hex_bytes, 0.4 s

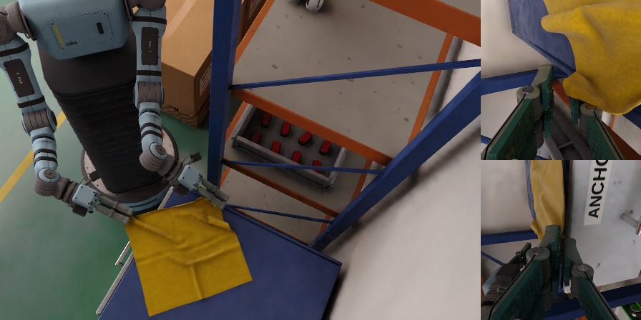R -229 1240 367, 91 28 -31, -26 96 10, 2. L 40 1228 416, 81 45 -37, -41 89 19, 14. Camera 2367, 8 91 41, 100 -8 0

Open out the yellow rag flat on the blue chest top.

800800800800800800FFF83486E7ED81C8027F3FF1
